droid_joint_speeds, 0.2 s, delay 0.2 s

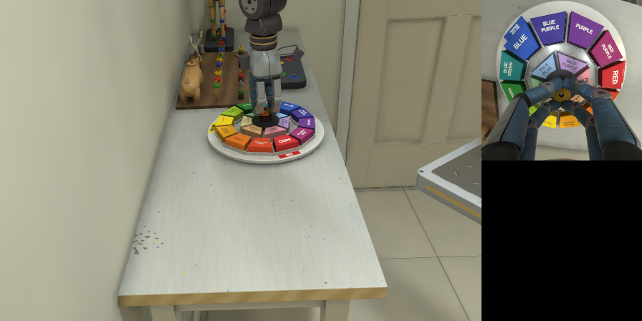R joints -10 54 94 0 32 -150, 807 106 67, 0 0 -100, -94 35 0, 0, tips 20 -5 144, 18 9 146, -18 4 145, -18 -8 146. Torso joints 520. Base. Camera 14 685 550, 71 -45 -54, -56 -83 -5

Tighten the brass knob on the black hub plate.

[0.01, 0.01, -0.02, 0.04, 0.04, -0.21, 1.00, 0.000, 0.000, 0.000, 0.000, 0.000, 0.000, 0.000, 0.000, 0.000, 0.000, 0.000, 0.000, 0.000, 0.000, 0.000, 0.00]
